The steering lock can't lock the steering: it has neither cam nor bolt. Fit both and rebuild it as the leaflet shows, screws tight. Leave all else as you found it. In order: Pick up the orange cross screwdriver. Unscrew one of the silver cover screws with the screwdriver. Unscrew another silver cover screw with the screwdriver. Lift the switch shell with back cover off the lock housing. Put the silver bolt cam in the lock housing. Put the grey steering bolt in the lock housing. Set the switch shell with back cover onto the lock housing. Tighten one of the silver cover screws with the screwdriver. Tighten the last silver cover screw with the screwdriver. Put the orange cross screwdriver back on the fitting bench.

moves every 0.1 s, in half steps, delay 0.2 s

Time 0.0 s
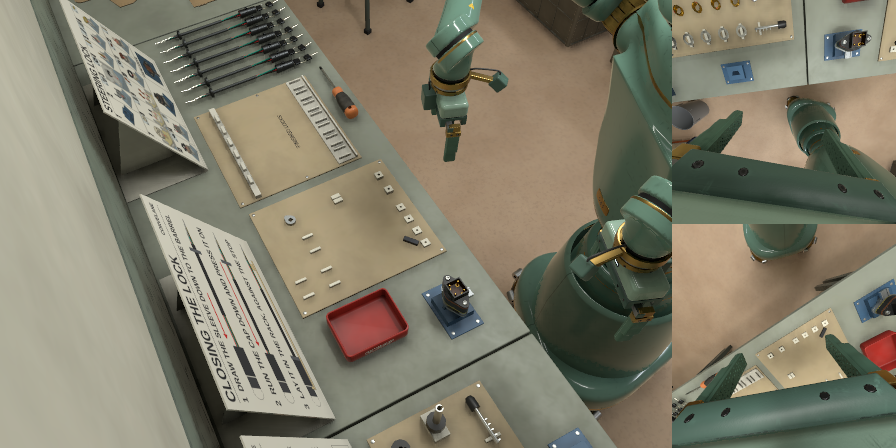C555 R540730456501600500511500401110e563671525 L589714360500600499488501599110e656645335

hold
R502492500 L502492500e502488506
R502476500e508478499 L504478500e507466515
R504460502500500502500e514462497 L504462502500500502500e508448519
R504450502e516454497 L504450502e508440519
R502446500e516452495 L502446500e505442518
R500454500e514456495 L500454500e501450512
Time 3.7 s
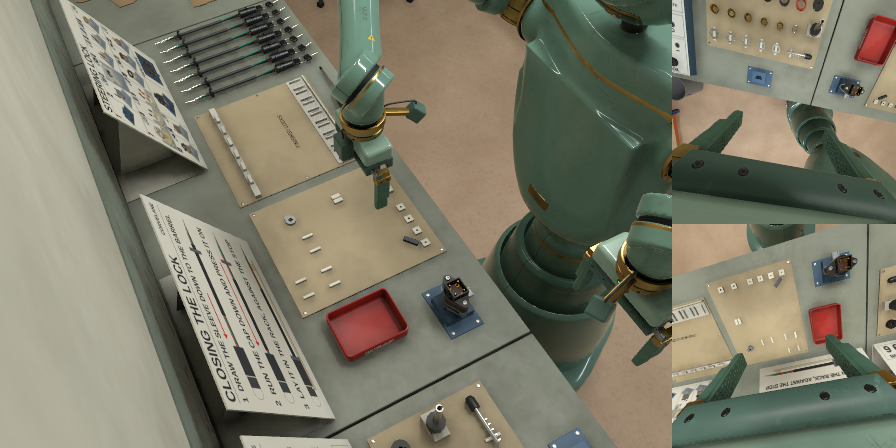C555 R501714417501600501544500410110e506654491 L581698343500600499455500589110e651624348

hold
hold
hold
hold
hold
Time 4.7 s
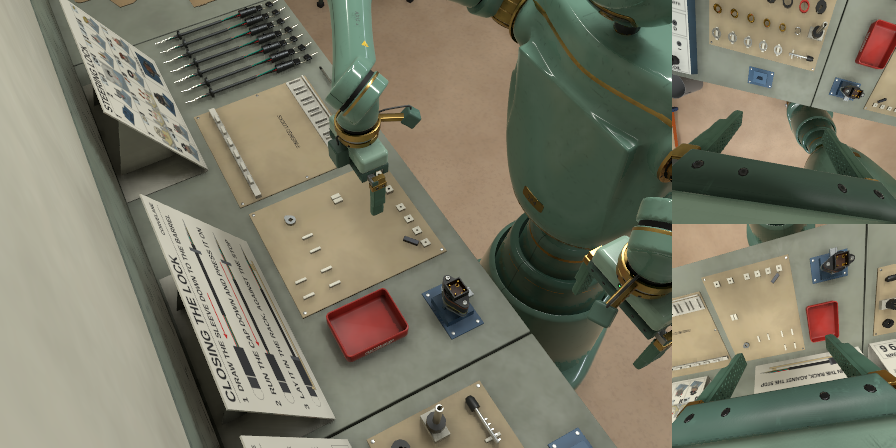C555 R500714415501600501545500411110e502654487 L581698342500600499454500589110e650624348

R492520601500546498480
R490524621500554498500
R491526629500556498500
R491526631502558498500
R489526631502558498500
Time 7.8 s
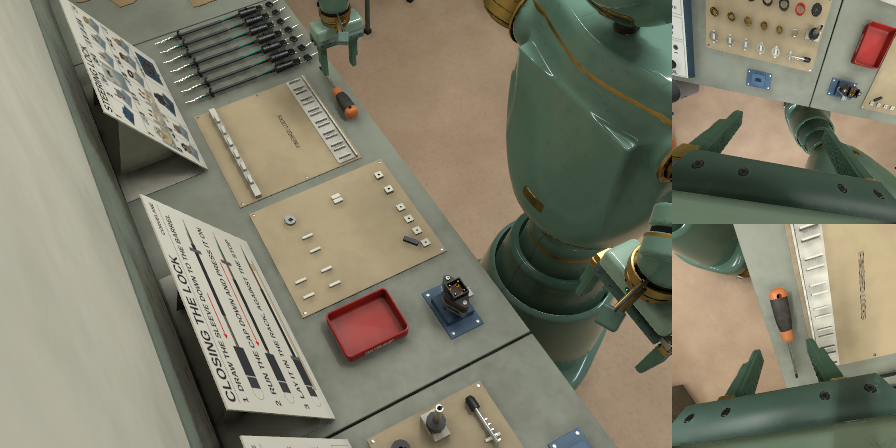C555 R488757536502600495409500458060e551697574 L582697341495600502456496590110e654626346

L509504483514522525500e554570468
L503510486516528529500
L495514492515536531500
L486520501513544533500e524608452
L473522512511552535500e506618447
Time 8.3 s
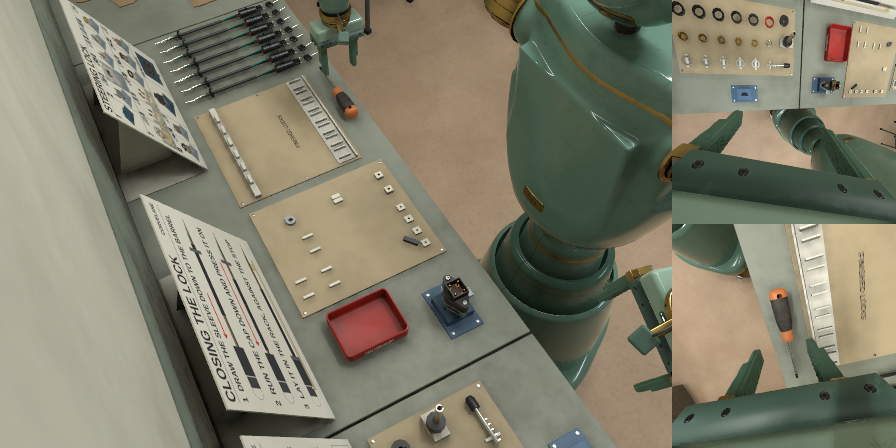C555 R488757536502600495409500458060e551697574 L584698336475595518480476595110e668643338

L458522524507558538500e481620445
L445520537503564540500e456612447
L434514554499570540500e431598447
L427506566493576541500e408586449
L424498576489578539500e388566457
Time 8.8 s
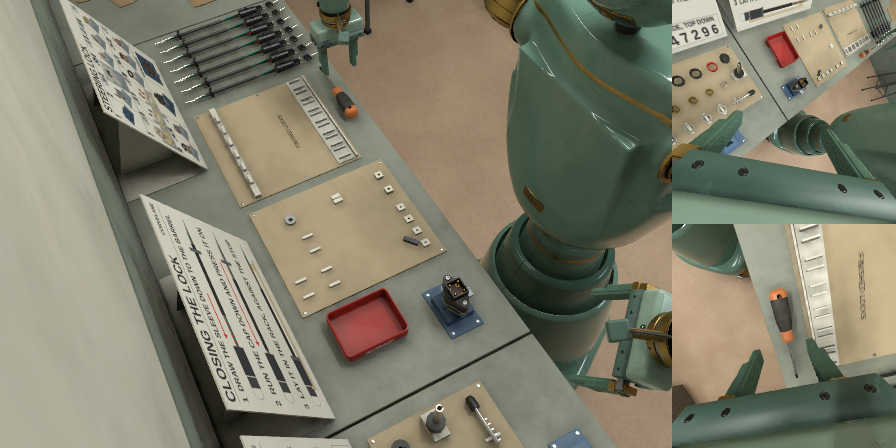C555 R488757536502600495409500458060e551697574 L573704342461581544541473587110e666674324

L427492584483580540500e379542468
L433486590477580538500e378516478
L443484591475576534500e375490490
L453484588472572530500e380476500
L463486581470568529500e390464509
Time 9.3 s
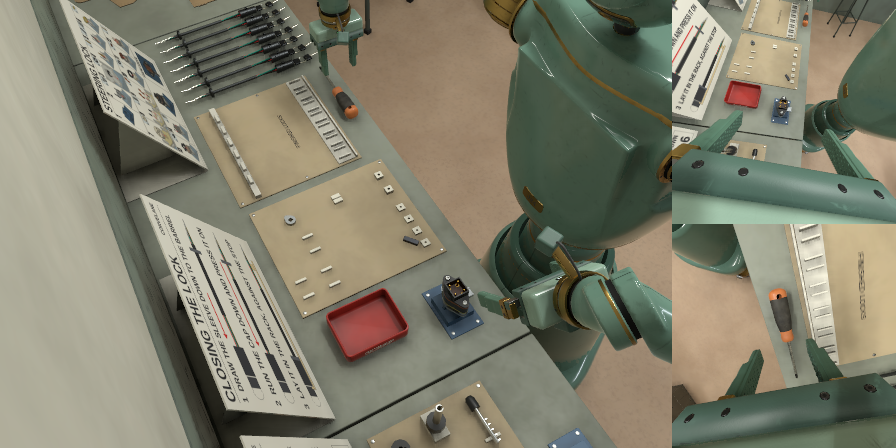C555 R488757536502600495409500458060e551697574 L554703363473577558594507535110e636689314

L470488571470562525500e403456516
L479490560470554521500e417452521
L484494549473546516500e434456522
L489496539477538514500e451458520
L492496529481530510500e463466517
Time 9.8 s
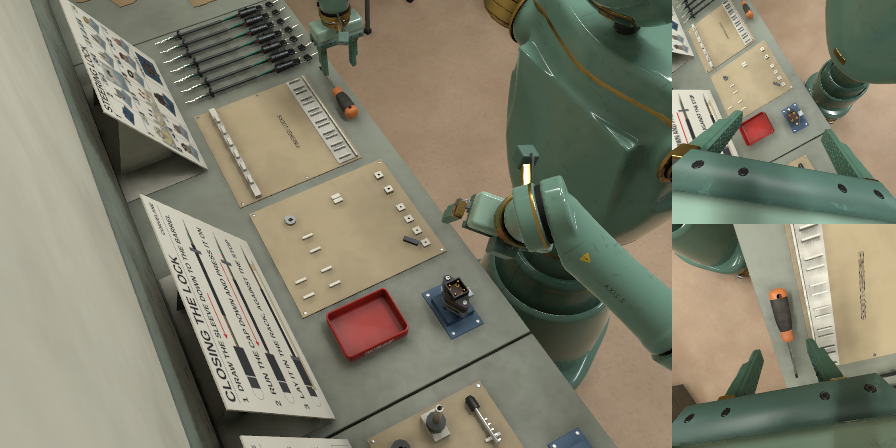C555 R488757536502600495409500458060e551697574 L545700383487588546591529471110e608679317

L495496518487520507500e475474514
L499498510492510503500
hold
hold
hold
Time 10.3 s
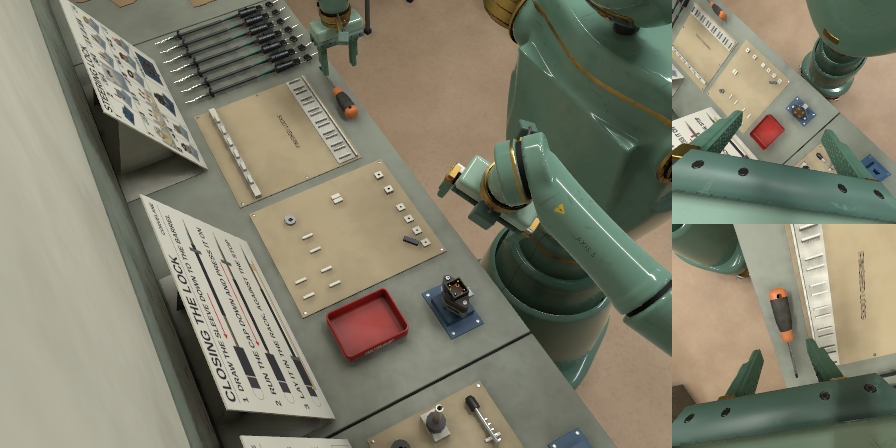C555 R488757536502600495409500458060e551697574 L543699389490593536581529449110e598671322

hold
L499500510490516499460
L498500520476534496460
L492500531462548497469
L491498535456556500500
L492498529462550501500
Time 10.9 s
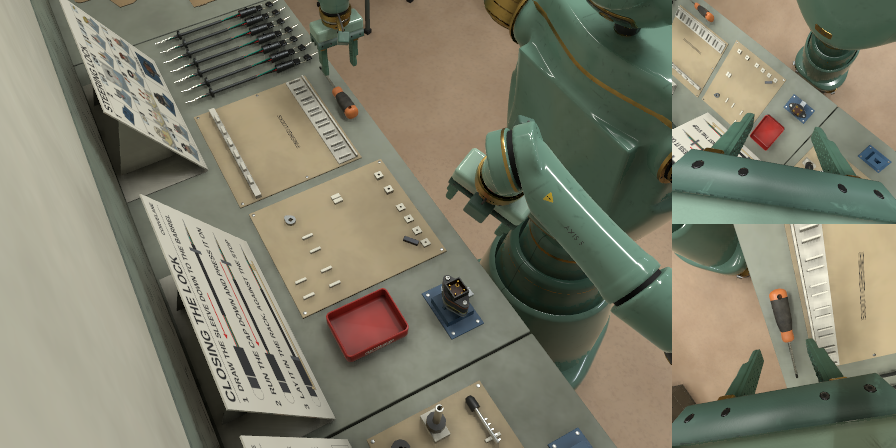C555 R488757536502600495409500458060e551697574 L543699391495595529575523438070e593668325

L493498519472536504500
L497498508484518503500
hold
hold
hold
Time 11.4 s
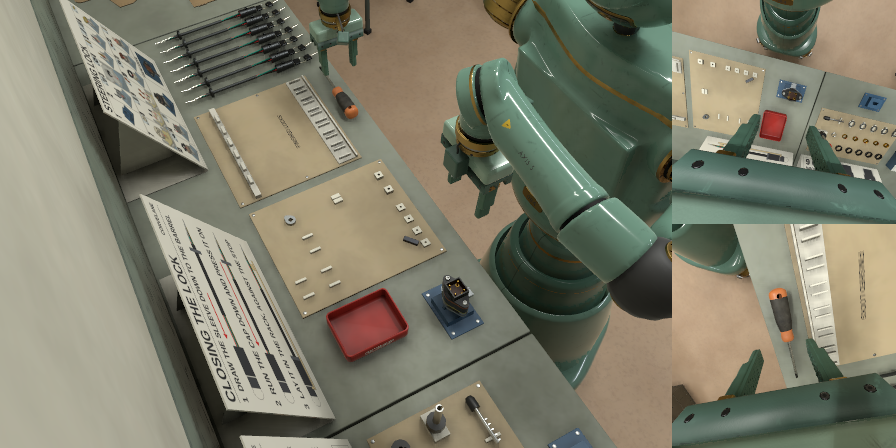C555 R488757536502600495409500458060e551697574 L540699397500600500546500411064e579658338

R498524500500500500484e490484499
R496548500e486476499
R498558500e478474496
R498558500e477482494
R498554500e477484494
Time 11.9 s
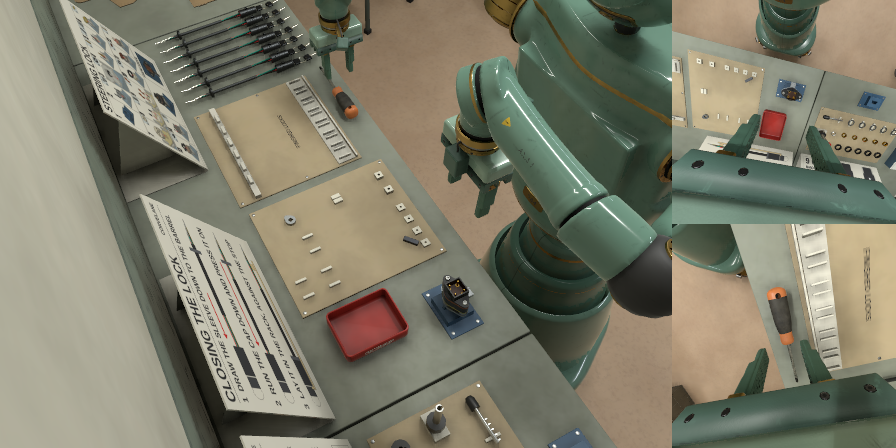C555 R487762536503600495409500458044e549695574 L540699397500600500546500411064e579658338

R500548500e479486494
R500542500e479486494
R500534500
R500518500
R502504500
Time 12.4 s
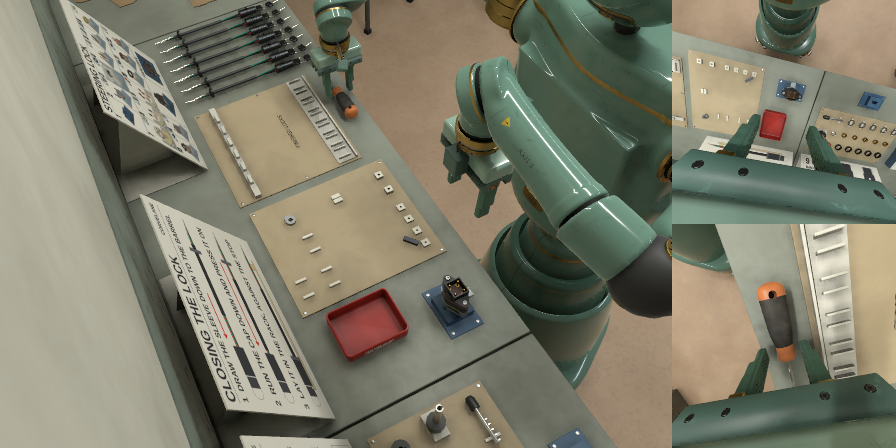C555 R487777536503600495409500458044e542690572 L540699397500600500546500411064e579658338

R502500500
hold
R500498500500502500460
R500498500500502500460
R500498500500500500465
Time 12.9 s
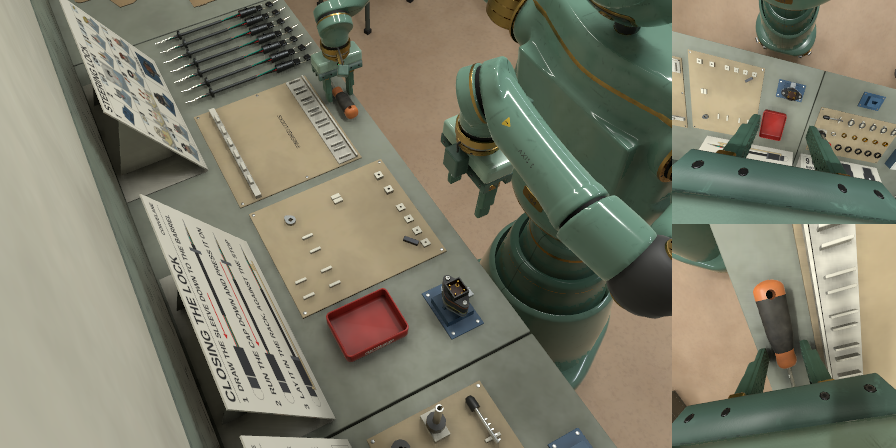C555 R487779536502600495409500458044e541690571 L540699397500600500546500411064e579658338

hold
R502494500
R502468500
R500438498
R501414488
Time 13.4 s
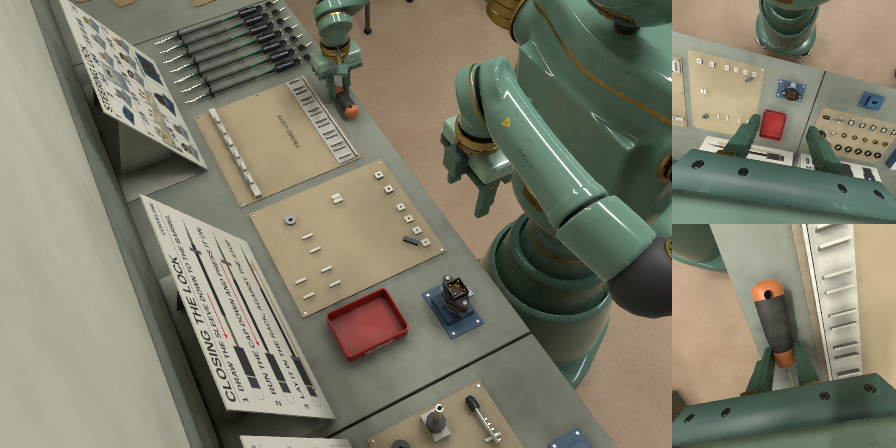C555 R487778536502600495409500458026e541690571 L540699397500600500546500411064e579658338

R500406470496500496500
R499414436489500493500
R498430402485498491500
R500450380483498491500
R503462369481498490500
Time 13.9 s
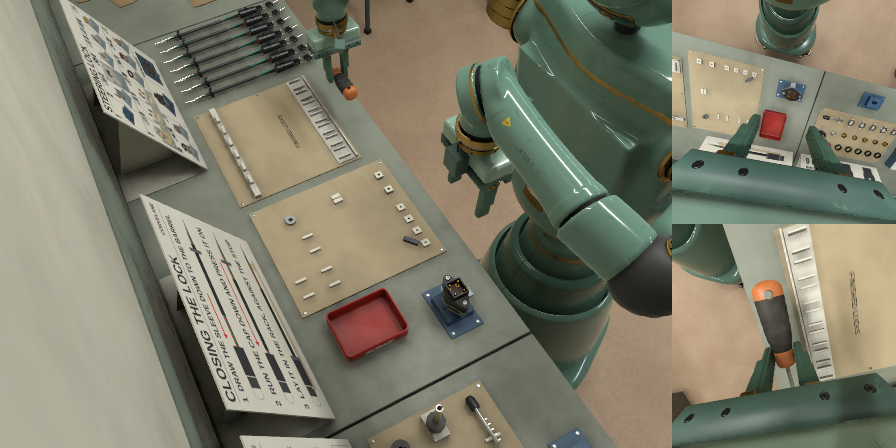C555 R487756526505599490409500458026e545689573 L540699397500600500546500411064e579658338

R507464365477498490500
R515464364477498490500
R523464366477500490500
R529464367475500490500e447480460
R538462371475498490500
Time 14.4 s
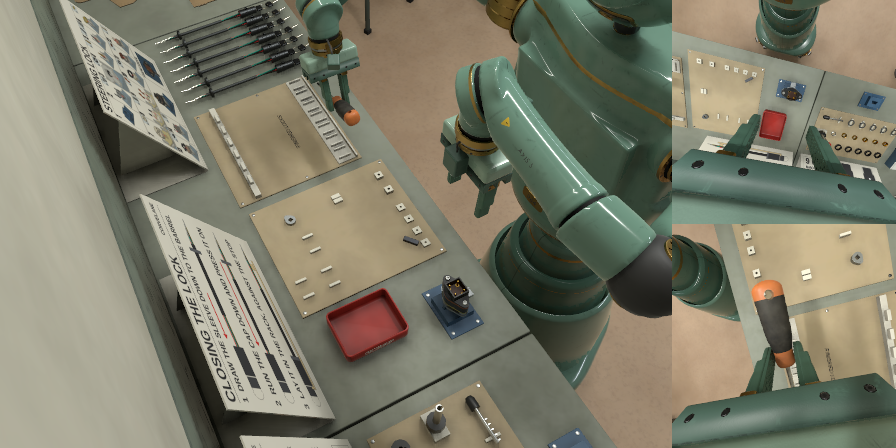C555 R489746491514595473410501457026e528685564 L540699397500600500546500411064e579658338

R546460374475498490500
R556462377475498488500
R562462380473500488500
R567466384471500486500
R569468388467500485500e468504456
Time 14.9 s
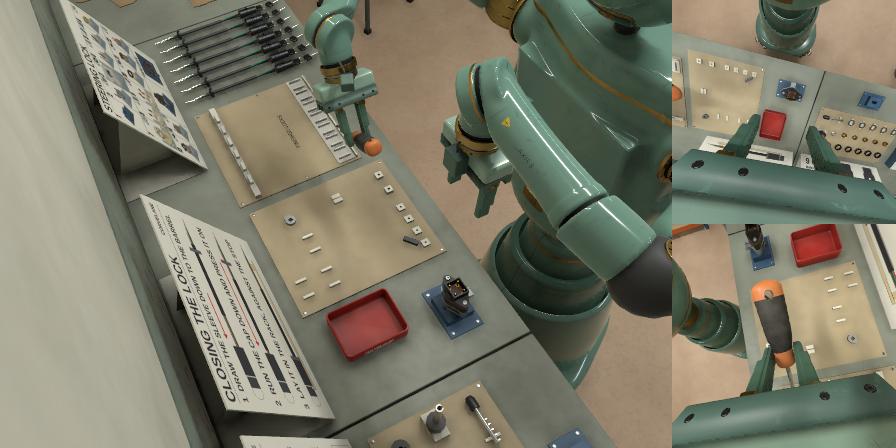C555 R501736457524586454411501455026e515681552 L540699397500600500546500411064e579658338

R567474392460500483500
R564478394458500481500
R562482399456500478500
R560486403454500478500
R557488407452500478500
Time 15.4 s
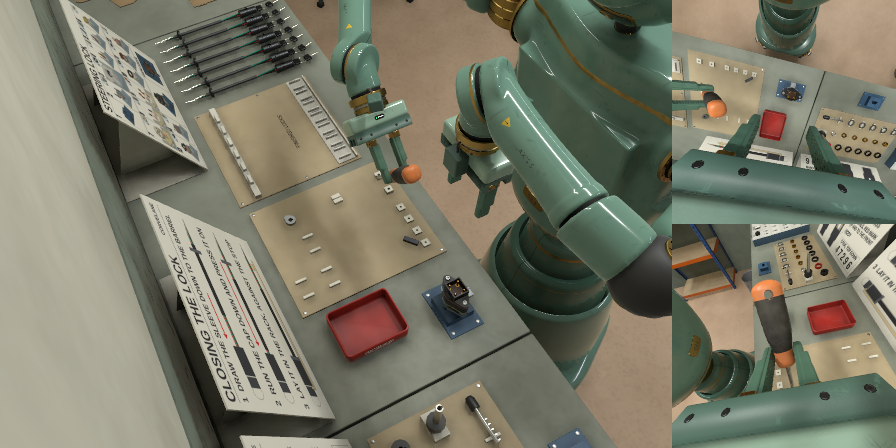C555 R518730428536562431411500454026e506684540 L540699397500600500546500411064e579658338

R555488409452500476500
R555488411454502476500
R553490413456502478500
R544492428460502481500
R532494447471502486500
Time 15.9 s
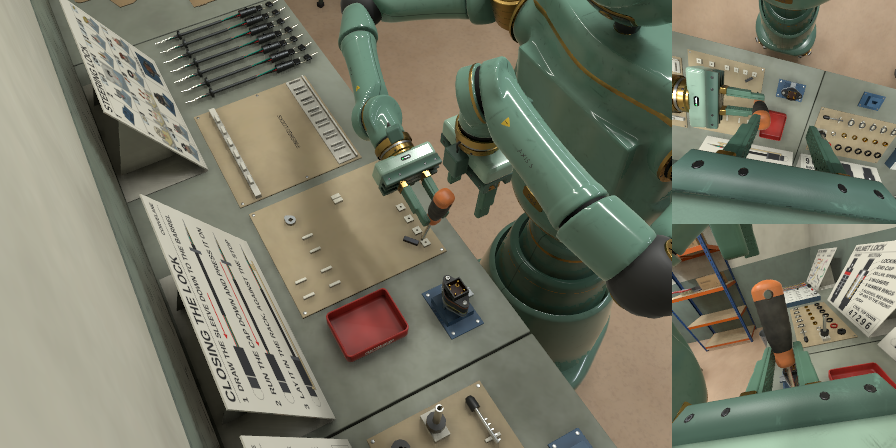C555 R534726403545520413411500454026e503706525 L540699397500600500546500411064e579658338

R518496472483502491500
hold
hold
hold
L496520496500502500500
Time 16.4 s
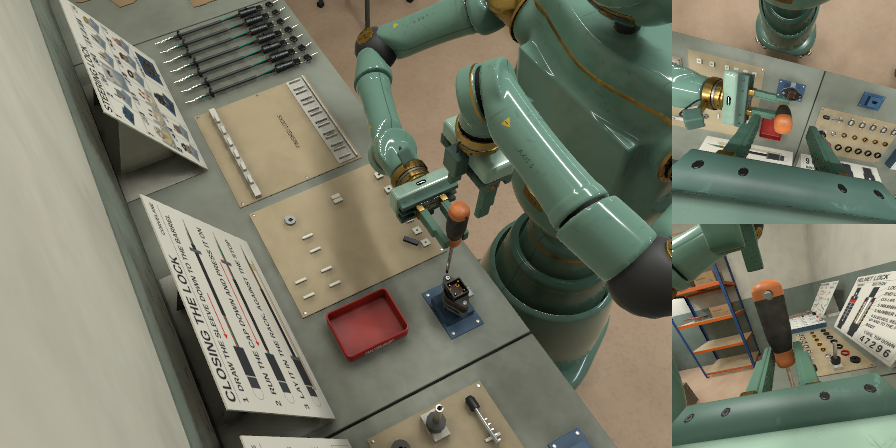C555 R539725394545500411411500455026e509726516 L540699397500600500546500411064e579658338

L491542493
L489552493
L492552495500502502500
L496548496
L498546498
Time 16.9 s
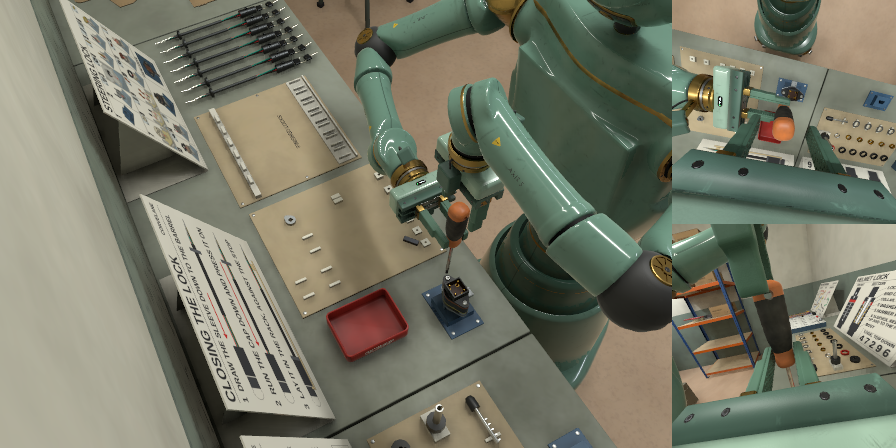C555 R539725394545500411411500455026e509726516 L538708395500600500545500411064e578664337

L500542500
L502534502
L502520502
hold
hold
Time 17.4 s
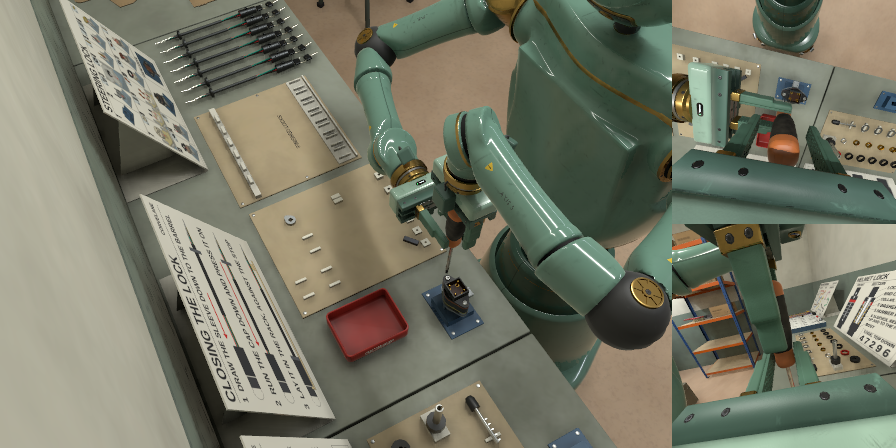C555 R539725394545500411411500455026e509726516 L538719395500600500545500411064e577673335

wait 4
L502498500
hold
hold
hold
L500498500500500500460
L500498500500500500460
L500498502500500500460
hold
hold
L502500500
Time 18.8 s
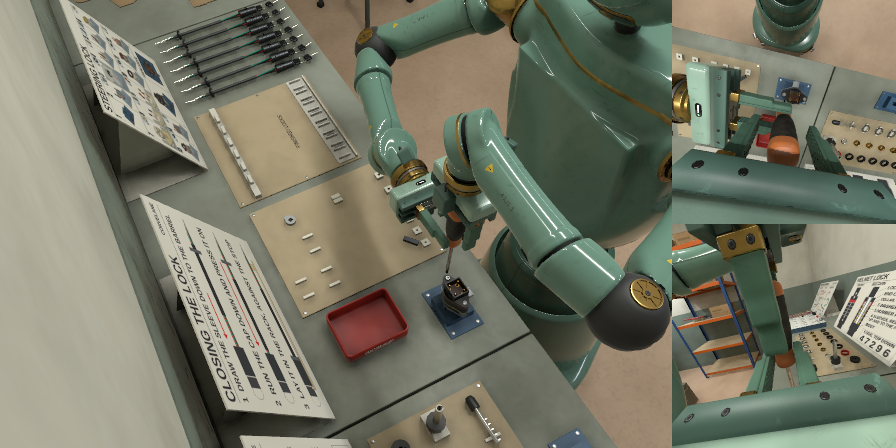C555 R539725394545500411411500455026e509726516 L538719395500600500545500411064e577673335

L502500500500500500466
hold
hold
hold
hold
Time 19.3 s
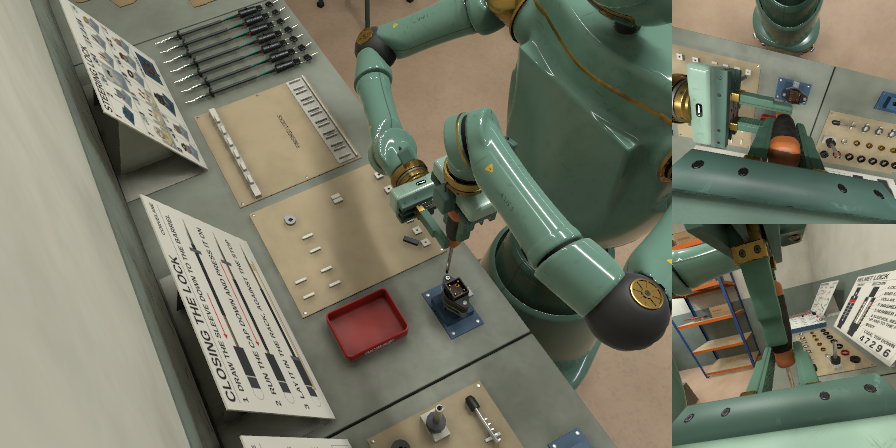C555 R539725394545500411411500455026e509726516 L538719395500600500545500411029e577674335

hold
R500500500500500500540
R500500500500500500540
R502500500500500500540
R502498500500500500529
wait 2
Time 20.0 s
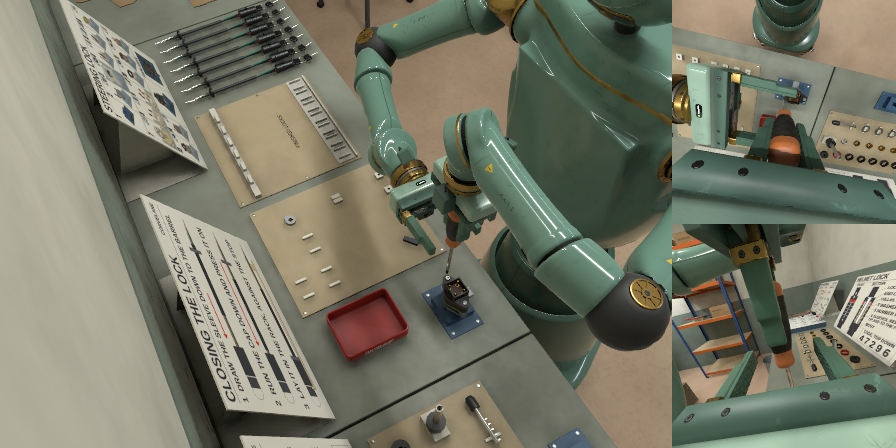C555 R539726394545500411411500455093e509726516 L538719395500600500545500411029e577674335

R495500514
R483500538
R471502563504500502500
R463506581511500507500
R457514590521500512500 L502502502500506500500
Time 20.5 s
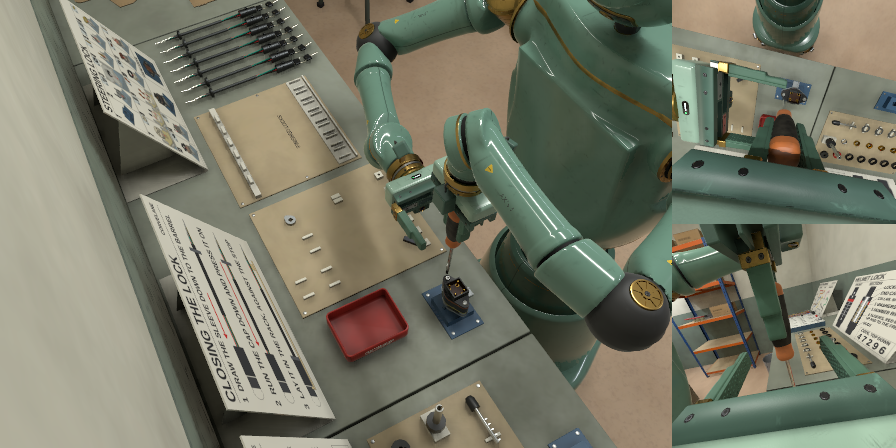C555 R536726399545501411411501455095e510726519 L538719395500600500545500411029e577674335

R457524590531498515500e494414577 L502506502500514500500
R463526581534498517500 L504510502500522500500
R469522565529500516500 L504510502500524500500
R482514544521500510500 L506510503500524500500
R492506519510500505500 L506510503500524500500
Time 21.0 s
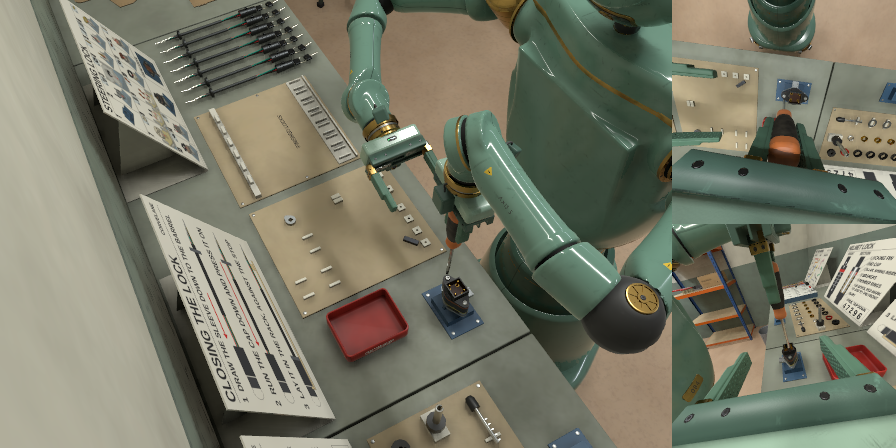C555 R526731421544527414411500455095e511710540 L538721395500600500534500406029e576676335

L504508502500518500500
hold
hold
hold
hold
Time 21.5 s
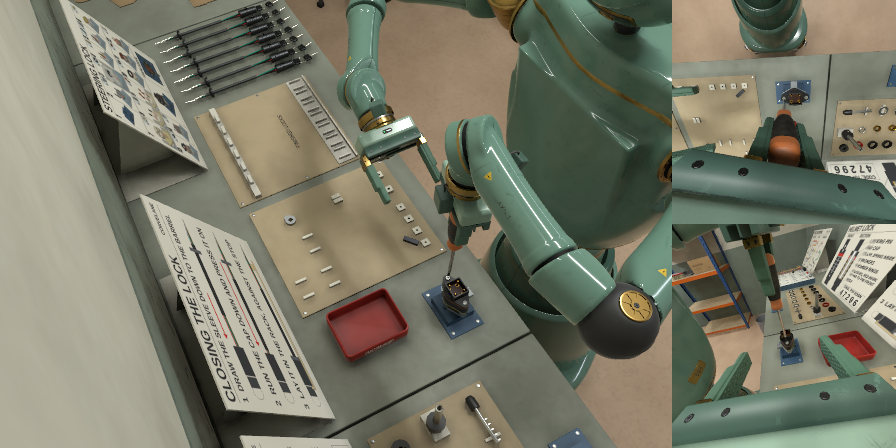C555 R524732425542534416411500455095e511704543 L539723396500600500520500402029e576679335

L500504502
L500508502
L502508500
L502506500
L502508500500502500500
L502510502500494500500
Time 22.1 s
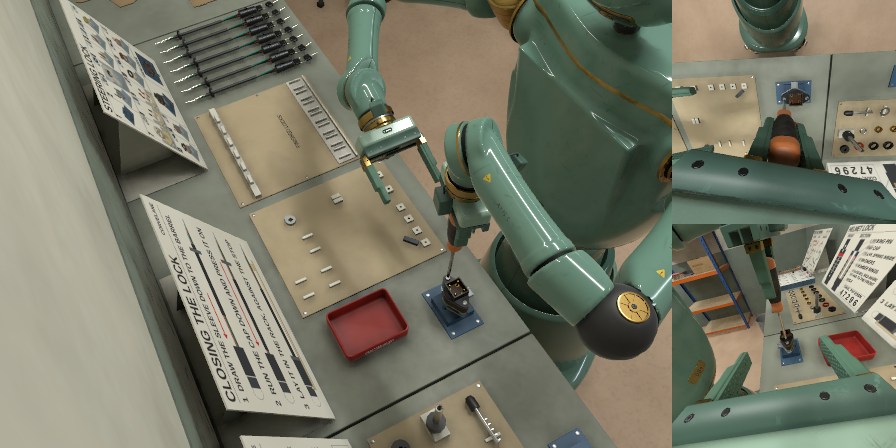C555 R524732425542534416411500455095e511704543 L539725396500600500520500402029e576680335

L500508502500456500500
L500504500500416500500e502476500
L500504498500396498500
L500504498500390498500
L500504498500390498500
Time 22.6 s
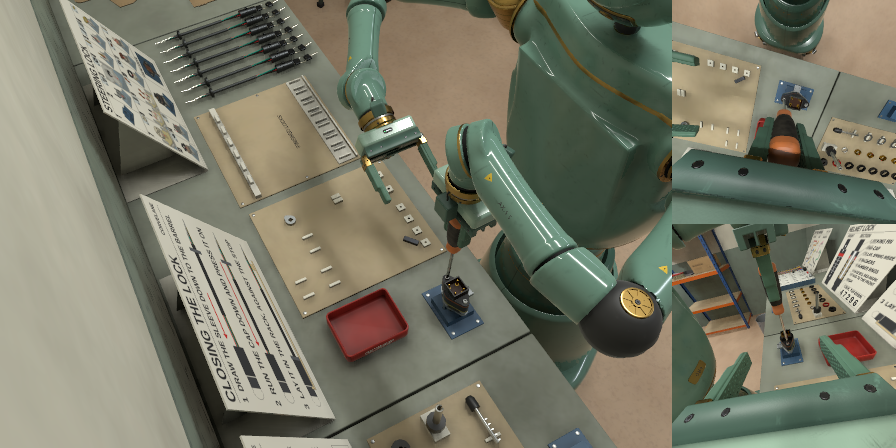C555 R524732425542534416411500455095e511704543 L539726396499600500557501418029e576679335

L502504498498392498500
L500504498498392498500
L500504498500390498500
L500506498500390498500
L502506496498392498500
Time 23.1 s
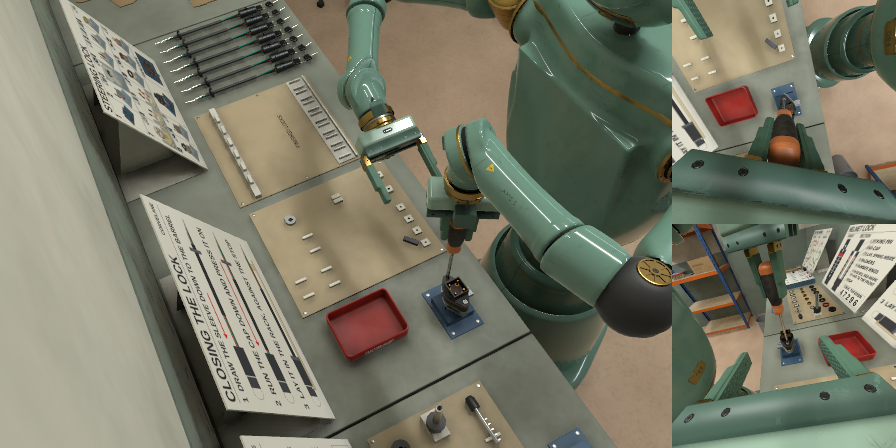C555 R524732425542534416411500455095e511705543 L538726396500600500600500505029e578667336

L502504496498392498500
L502506496500390498500
L502506496500390498500
L502506496498392498500
L504506496498392498500
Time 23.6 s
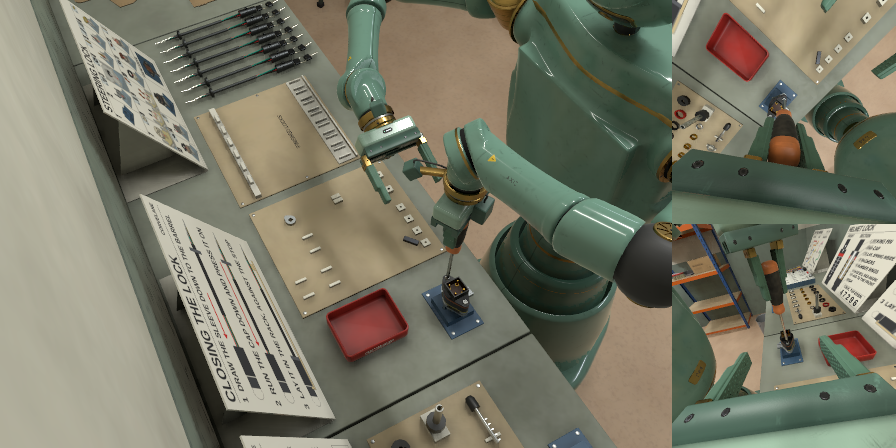C555 R524732425542534416411500455095e511705543 L538726396499600501548499588029e580655339

L504506496498392498500
L504506496498390498500
L504506496498390498500
L504506496498392498500
L504504496498398498500e502476522
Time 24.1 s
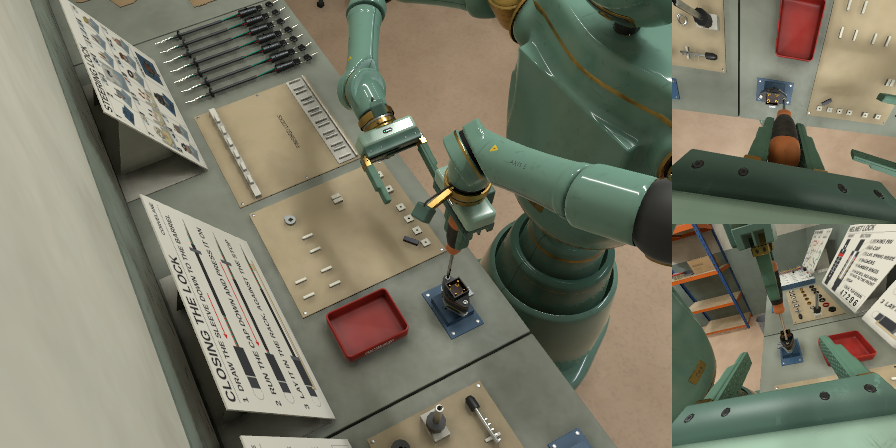C555 R524732425542534416411500455095e511705543 L538725396499600501452499588029e582643346

L504498498498436498500
L502490498498484498500
L502488498498544500500
L500492500498590500500
L498498502500612500500
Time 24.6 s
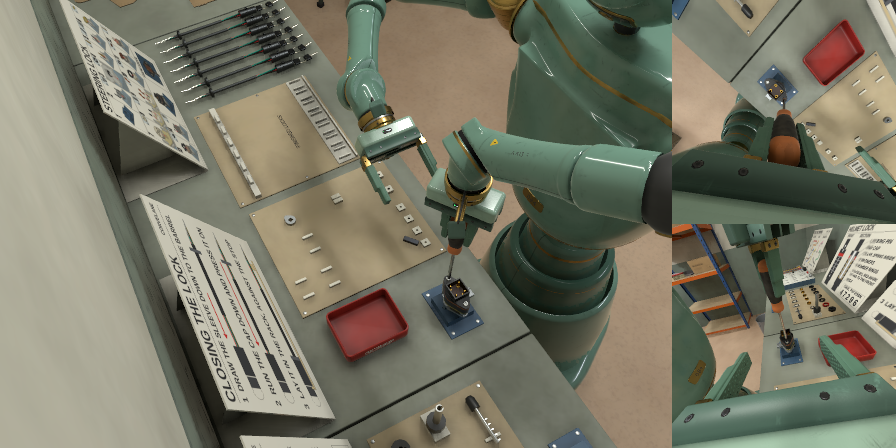C555 R524732425542534416411500455095e511704543 L539724395500600500415500552029e584637350

L498500502500616500500
L500500502500616500500
L500498502500614500500
L500498502500614500500
L500500502500616500500
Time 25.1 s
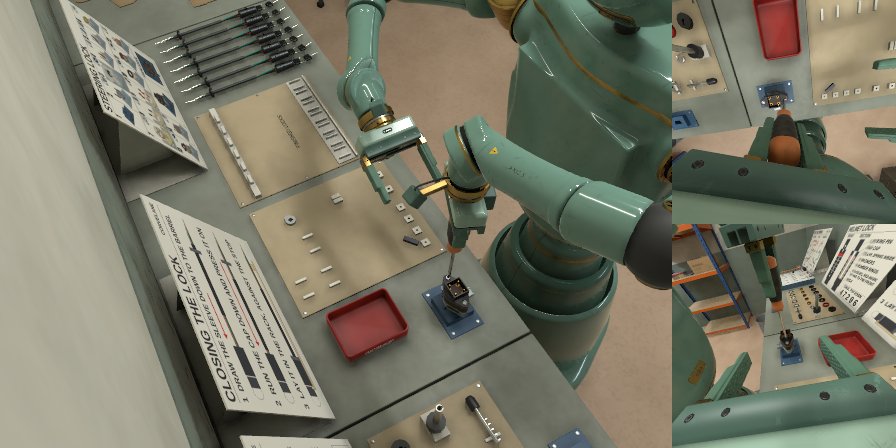C555 R524732425542534416411500455095e511704543 L538724396500600500502500600029e581648342

L500500504500616500500
L500498502500616502500
L502498502500616502500
L502500502500616500500
L502500502498614500500
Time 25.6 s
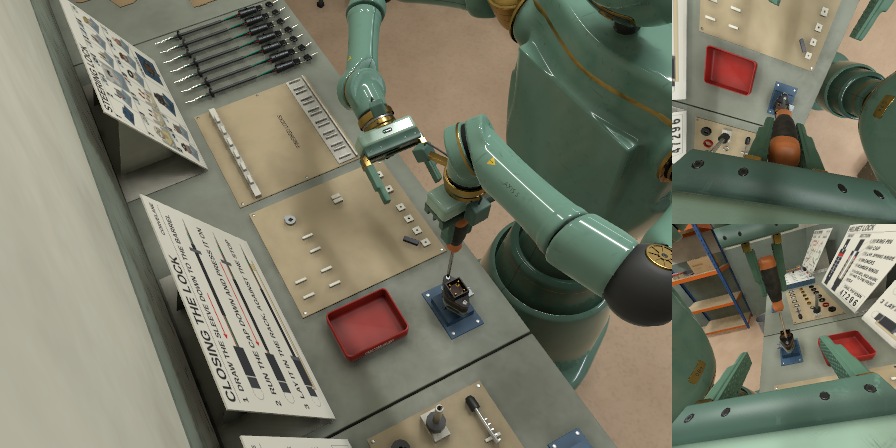C555 R524732425542534416411500455095e511704543 L538724396499600500590501544029e579661337

L502500502500614500500
L504498502500616500500
L504498502500616502500
L502500502500616502500
L502500500500614500500
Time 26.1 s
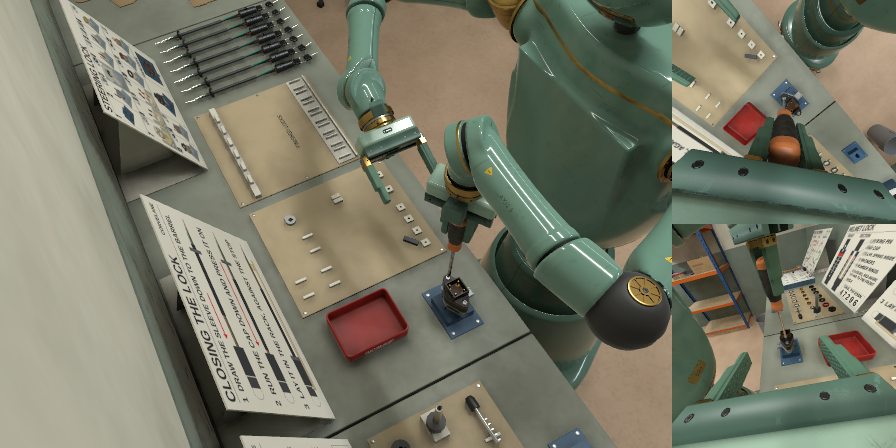C555 R524732425542534416411500455095e511704543 L539724396500600500581500441029e577673335

L502500500500614500500e492550505
L502498500500616502500
L502498500500616502500
L502500498498608502500
L502500500498566500500
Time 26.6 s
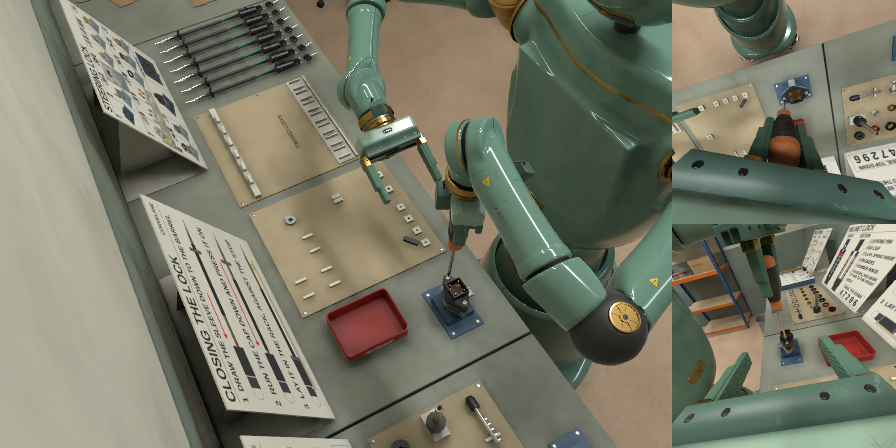C555 R524732425542534416411500455095e511704543 L539724396500600500485500401029e575686336

L500500502500524500500
hold
L502498500
hold
L502502500
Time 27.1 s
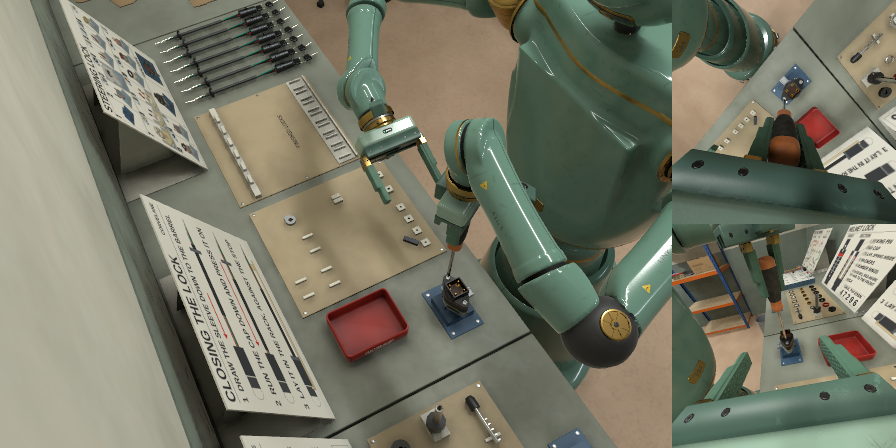C555 R524732425542534416411500455095e511704543 L539724396500600500447500415029e574691337

L500508500
L500510498
L500510500500492500500
L500506502500452498500
L500504500500408498500
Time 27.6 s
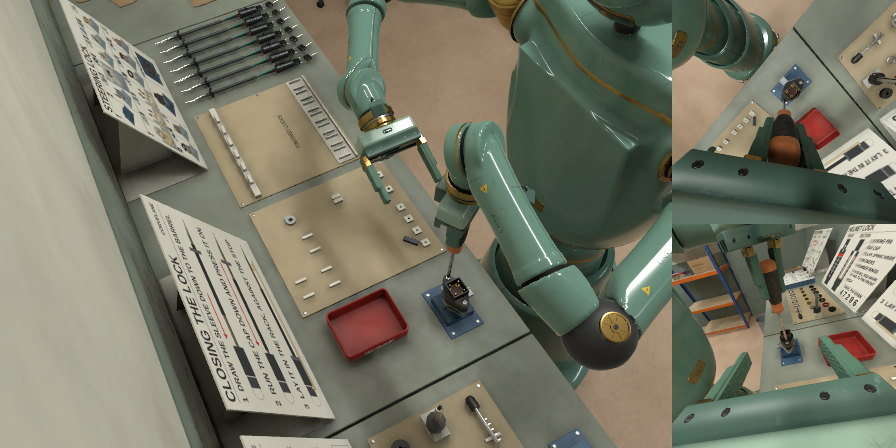C555 R524732425542534416411500455095e511704543 L539726396500600500448500415029e574692337

L502504500500388498500
L502504500500384498500e505458494
L500504500500384498500
L500504500500382498500
L500504498500382498500
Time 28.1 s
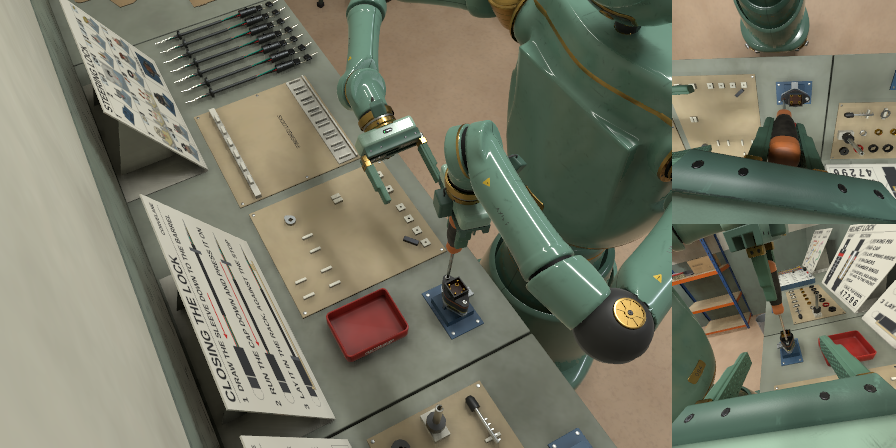C555 R524732425542534416411500455095e511704543 L539726396500600501532501405029e575683335

L500504498498384498500
L500504498498382498500e502460506
L500506498498382498500
L500506496500382498500
L500506496500382498500
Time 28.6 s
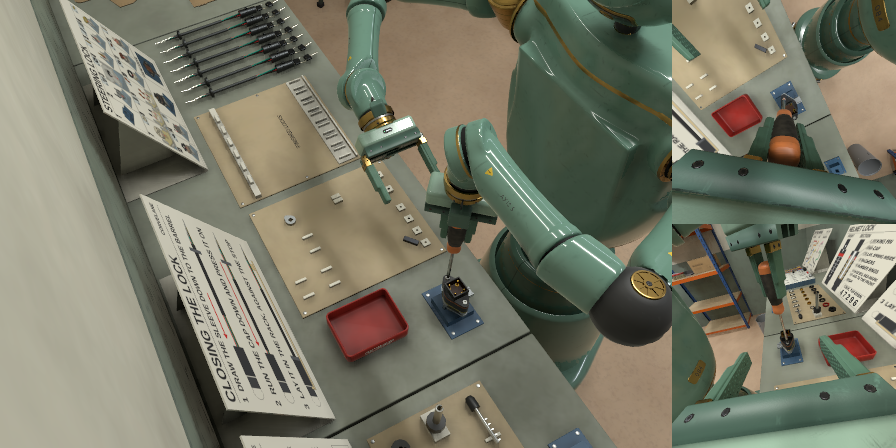C555 R524732425542534416411500455095e511704543 L538726396500600500599500485029e577671335

L502506496498382498500
L502506496498382498500
L502506496498382498500
L502506496498384498500
L502506496498384498500
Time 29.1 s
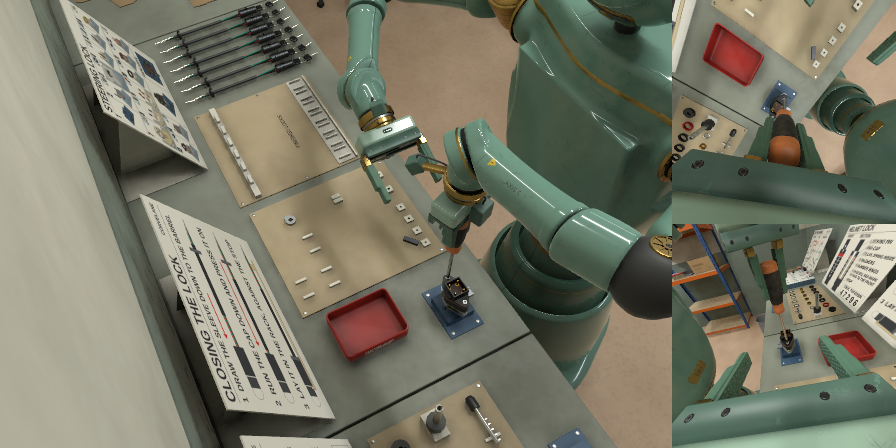C555 R524732425542534416411500455095e511704543 L538725396500600501559499581029e579659338

L502506496498382498500
L502506496498382498500
L504506496498382498500
L504506496498382498500
L504506496498390498500
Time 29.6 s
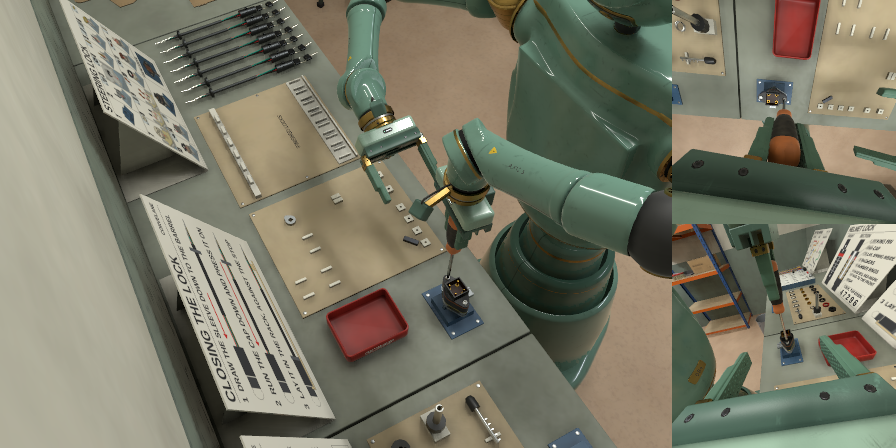C555 R524732425542534416411500455095e511704543 L538725396500600501456499590029e582646344

L504498496498430498500
L502490496498482498500
L500488498498544500500
L500494500500592500500
L500498500500612500500
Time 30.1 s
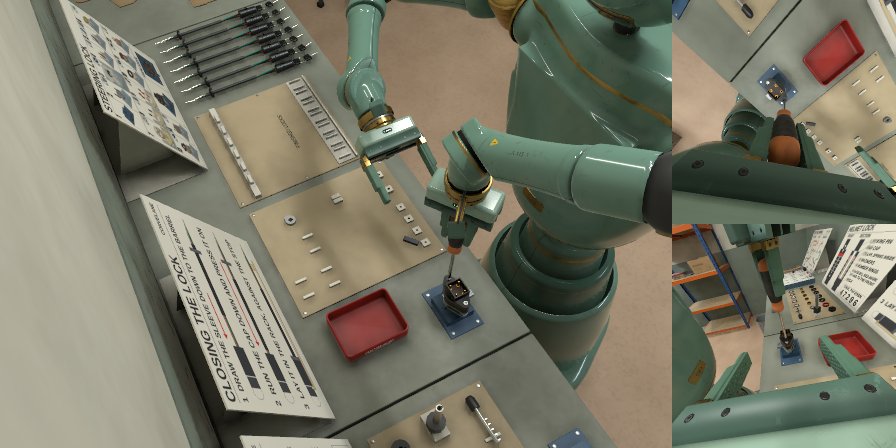C555 R524732425542534416411500455095e511704543 L539724395500600500415500552029e584637350

L498500500500614502500
L500500502500616502500
L500498504500616500500
L500498504500616500500
L500500502500614500500
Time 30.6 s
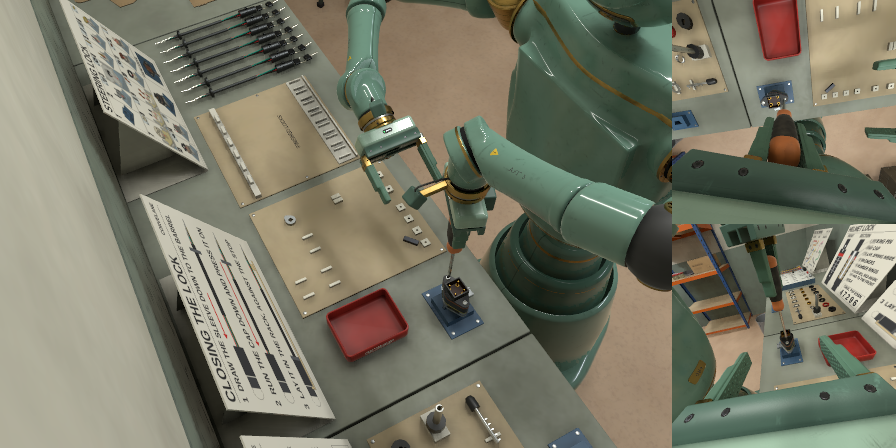C555 R524732425542534416411500455095e511704543 L538724395500600500503500600029e582649341

L500500502500614500500
L500498502500614502500
L502498502500616502500
L502500502500616502500
L502500502500616500500
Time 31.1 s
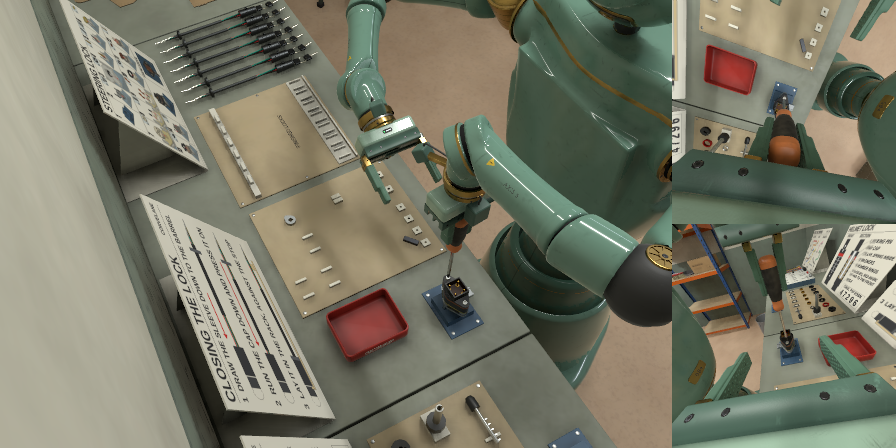C555 R524732425542534416411500455095e511704543 L538724396500600500590500545029e579661337

L502500502500616500500
L502500502500616502500
L504500502500614502500
L504498500500614502500e492550501
L502498500500616502500
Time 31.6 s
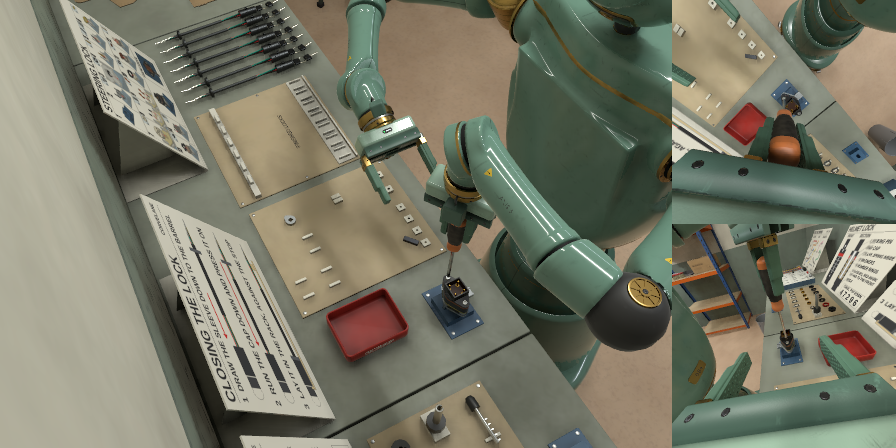C555 R524732425542534416411500455095e511704543 L539724396500600500581500441029e577674335

L502500500500616500500
L502500500498614500500e491546509
L502498500500616502500
L502498500500608502500e497530506
L500500500500568500500
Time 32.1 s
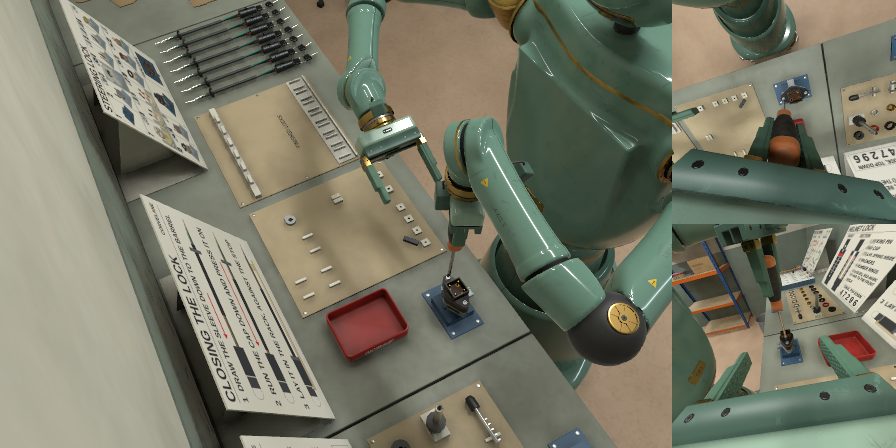C555 R524732425542534416411500455095e511704543 L539724396500600500486500401029e575686336

hold
hold
L502498500
hold
L502502500500500502500
L500506500
